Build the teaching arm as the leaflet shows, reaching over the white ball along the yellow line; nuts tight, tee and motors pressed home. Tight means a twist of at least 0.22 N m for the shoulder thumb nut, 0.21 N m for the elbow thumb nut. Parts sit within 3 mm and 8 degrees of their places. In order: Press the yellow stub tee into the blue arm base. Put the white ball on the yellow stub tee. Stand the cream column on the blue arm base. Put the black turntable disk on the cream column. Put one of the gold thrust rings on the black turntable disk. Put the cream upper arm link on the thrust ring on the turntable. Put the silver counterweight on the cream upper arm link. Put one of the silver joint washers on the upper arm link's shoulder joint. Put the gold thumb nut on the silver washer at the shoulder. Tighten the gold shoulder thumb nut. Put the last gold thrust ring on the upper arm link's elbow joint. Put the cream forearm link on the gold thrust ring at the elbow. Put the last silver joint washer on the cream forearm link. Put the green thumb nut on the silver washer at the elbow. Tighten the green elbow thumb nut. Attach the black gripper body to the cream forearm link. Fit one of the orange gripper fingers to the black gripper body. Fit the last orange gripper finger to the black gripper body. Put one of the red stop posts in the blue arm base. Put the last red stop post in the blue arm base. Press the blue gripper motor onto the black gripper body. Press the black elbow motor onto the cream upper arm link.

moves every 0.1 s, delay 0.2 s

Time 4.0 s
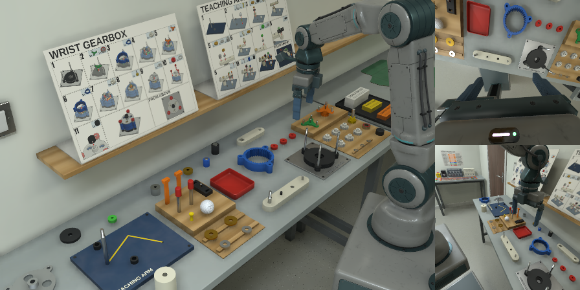C532 R563678581499600501548499588110e599583509

hold
B500500502
B500500506
B500500513
B500500522
B500500529
B500500536
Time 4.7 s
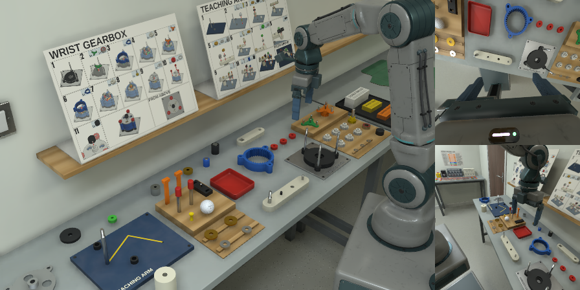C532 R561678580499600501546499589110e598583508

R499500499 B500500541
B500500547
B500500553
B500500559
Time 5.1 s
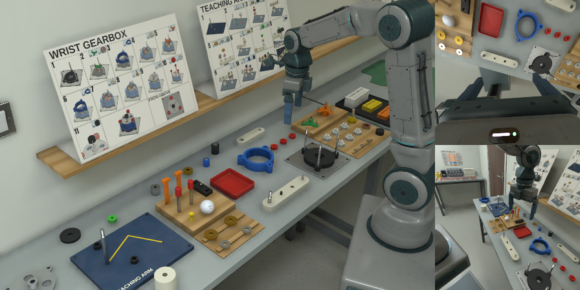C532 R553678573499600501538499592110e596583506

B500500564
B500500569
B500500574
B500500578
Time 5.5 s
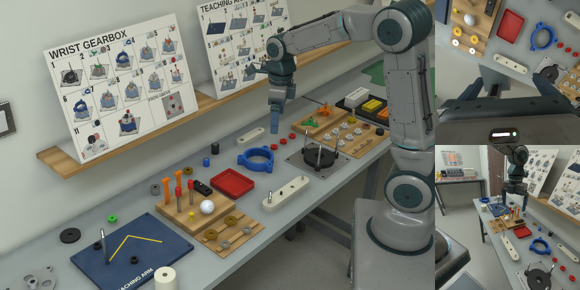C532 R539678560499600501523499597110e593583501

B500500582
B500500585
R500500499 B500500588
B500500589
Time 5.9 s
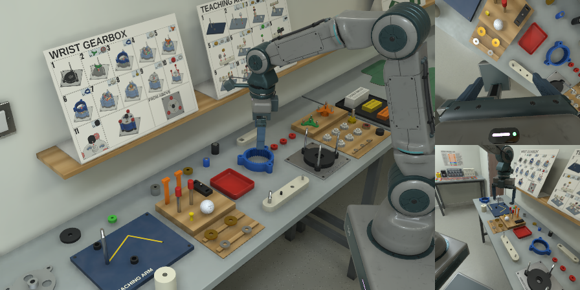C532 R525678540499600501502499600110e590583493

B500500591
B500500593
B500500594
B500500593
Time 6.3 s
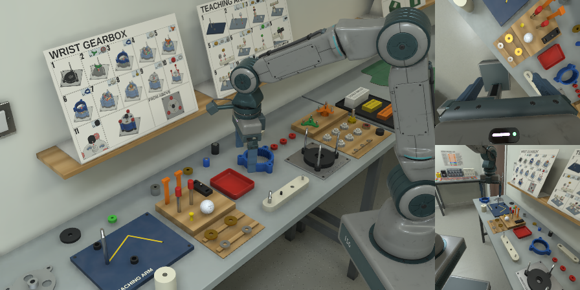C532 R514678512498600500477499597110e589583483

B500500592
B500500591
B500500590
B500500587
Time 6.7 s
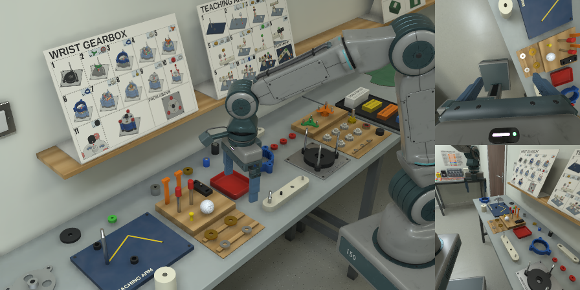C532 R510678482498600500453499588110e590583473

B500500584
B500500581
B500500578
B500500573
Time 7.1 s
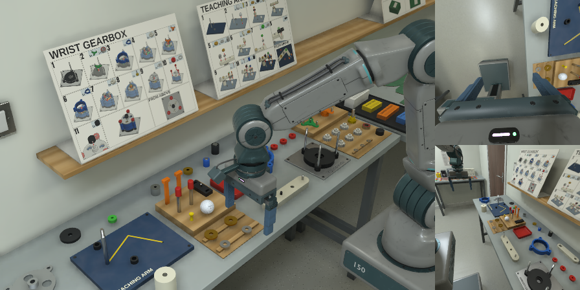C532 R515678450498600500431499572110e595583462

B500500568
R499500501 B500500563
B500500558
B500500552
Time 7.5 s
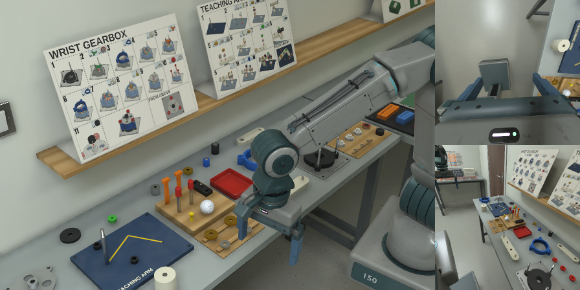C532 R524678428499600499418499557110e599583456

B500500545
B500500539
B500500532
B500500526
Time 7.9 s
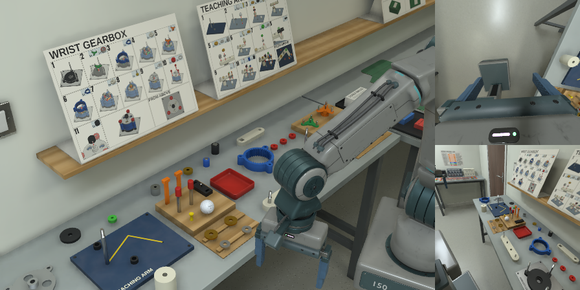C532 R531678416499600499411499546110e602583453

B500500519
B500500512
R499500501
B503500495
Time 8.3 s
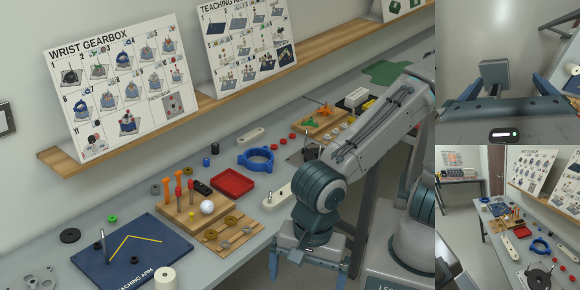C532 R537678408499600499408499539110e605583451

B508500485
B515500473
B521499462
R499500500 B527499452
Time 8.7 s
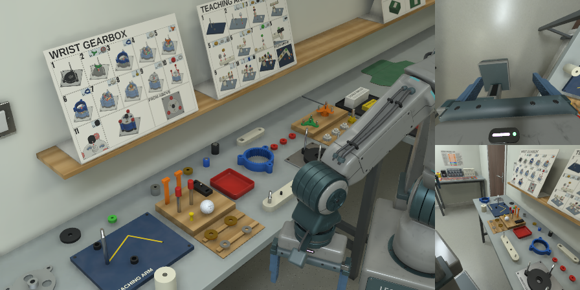C532 R536678408499600499408499539110e604583450

B532498444
B537498437
B541497429
R499500501 B544497424
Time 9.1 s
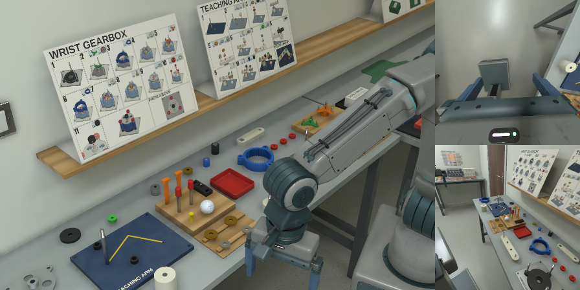C532 R523678411499600499414499550110e596583444

B546496419
B548496417
B550496415
B550496416
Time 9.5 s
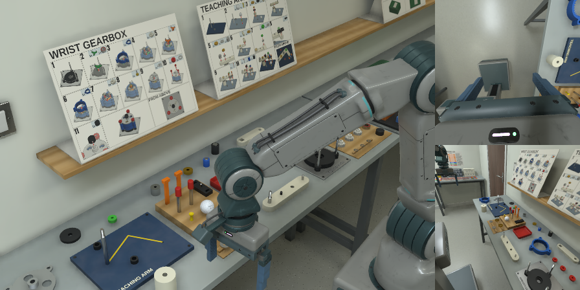C532 R502678419498600499426499567110e580583437

B549496415
B548496417
B546496422
B543497428
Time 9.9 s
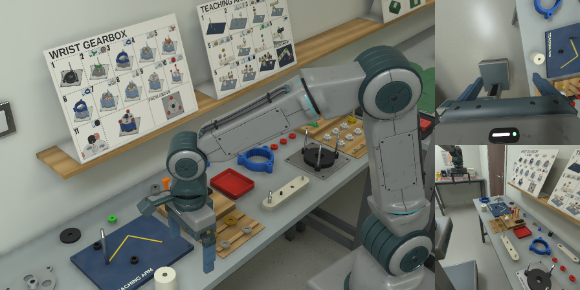C532 R481678434498600500445499583110e561583432

B539497434
R501500500 B534498442
B529498449
B524498460
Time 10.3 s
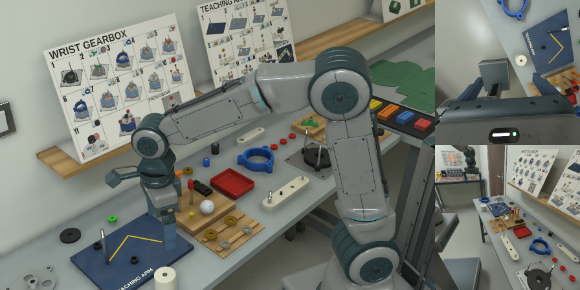C532 R465678450498600500463499593110e543583432

B519499469
B512499480
R500500499 B506499491
R501499499
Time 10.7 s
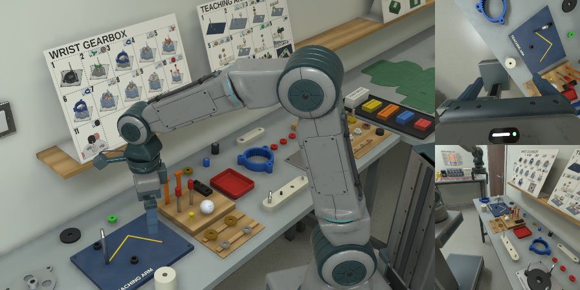C532 R458678462499600500475499597110e533583433

hold
hold
hold
hold
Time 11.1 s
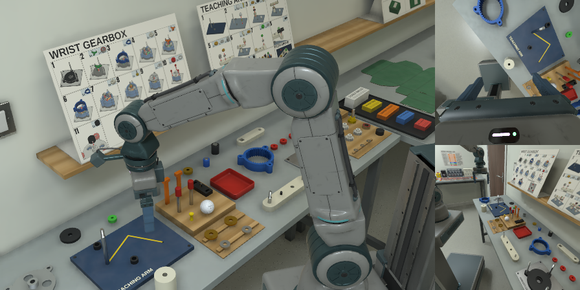C532 R457678462498600500476499597110e532583433

R500501500 B500500500
R500506500e500506500
R500514500e500514500
R500522500e500521500
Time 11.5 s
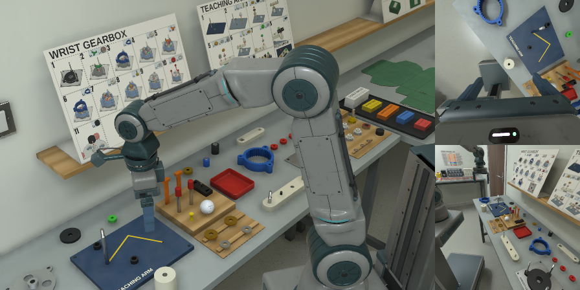C532 R457678462498600500476499597110e532584434

R500527500e498523500
R500527500e498523500
R500523500e499522500
R500521500e500522500
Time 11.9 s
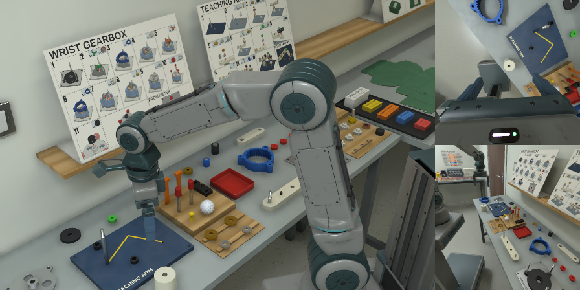C532 R457687462499600500476499597110e531593434

R500521500e500522500
R500522500e500522500
R500521500e500522500
R500518500e501522500
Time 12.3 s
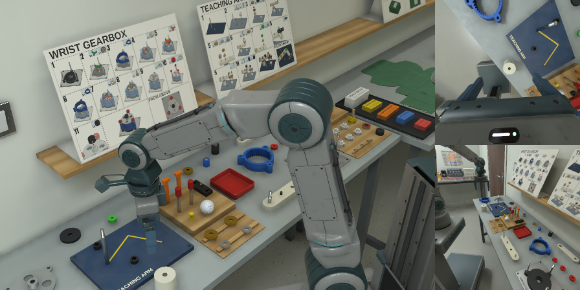C532 R457695462498600500476499597110e531599433

R500513500e503519500
hold
R500501500
hold
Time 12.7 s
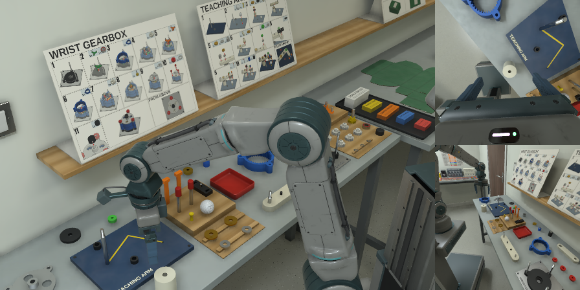C532 R457703462498600500476499597110e532609433

hold
hold
R503499509500501500460
R507499520500502500460
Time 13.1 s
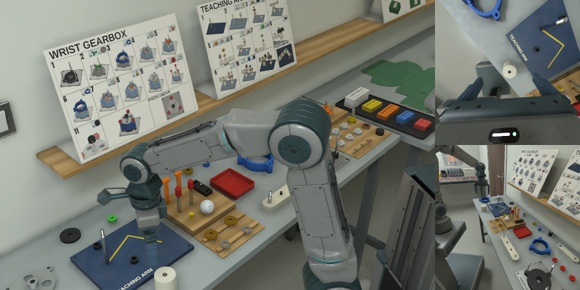C532 R457703462498600500476499597110e532609433

R511506536500504500460
R515516548500506500470
R517522556500506500500
R518523558500506500500
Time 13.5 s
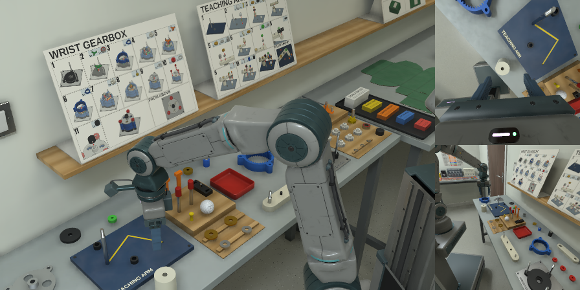C532 R460704472498600500480499598070e531609435

R518523558500506500500
R519523558501507500500
R518523559501507500500
R517523559501506500500
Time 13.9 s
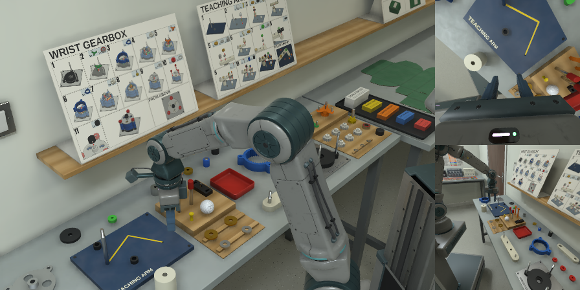C532 R467714495499600500489500599040e524612442

R515523558501506500500
R514522553500506500500
R512520539500504500500
R509517525501503500500
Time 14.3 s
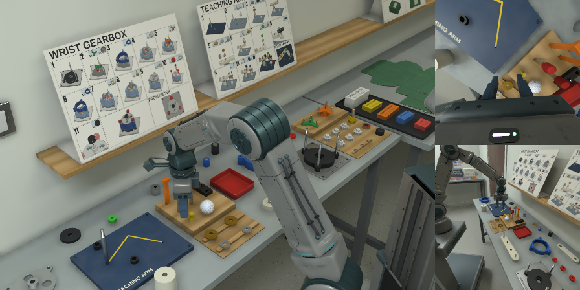C532 R474723519499600501498499600040e516618454

R504510511
hold
hold
hold
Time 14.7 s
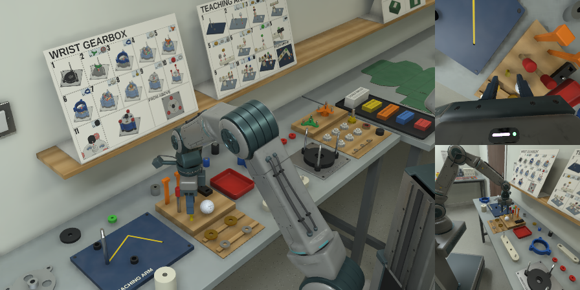C532 R478729528499600501502499600040e512623462

hold
hold
R500509499
R501517499499500501500
R501522499
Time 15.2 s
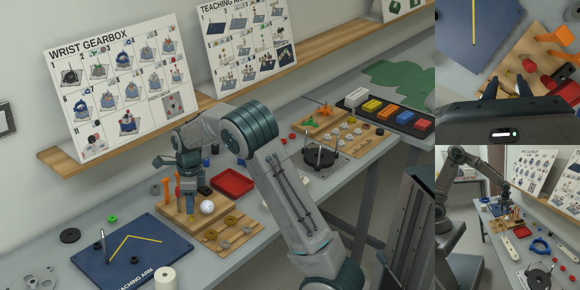C532 R477730528499600501501499600040e511623462

R502519500
R501512499
hold
hold
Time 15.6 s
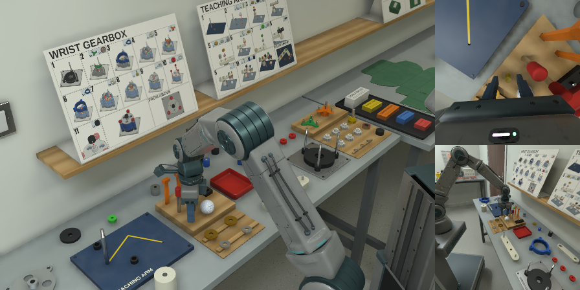C532 R478737527498600500501500600040e510625464

R500500500
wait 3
R500499500500500500460
hold
hold
